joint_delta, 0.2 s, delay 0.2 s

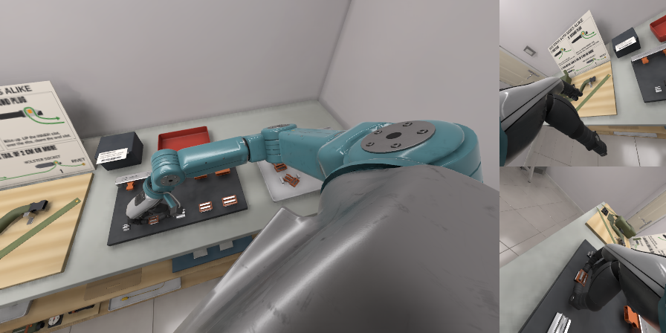R joints 55 29 -69 101 50 -58 8, 458 -25 13, 0 0 -100, 54 84 0, 15, tips 18 25 107, 18 67 108, 6 45 64. L joints 52 36 -24 129 41 -115 44, 462 226 227, 0 0 -100, -100 0 0, 96, tips 15 12 123, 21 -106 124, 4 -106 125. Torso joints 330. Base. Head -49 52. Camera 110 -57 529, 41 -47 -78, -75 -66 0

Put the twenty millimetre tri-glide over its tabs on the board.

R500499500499500500500511t499493499i499508499m500500507 B500500500
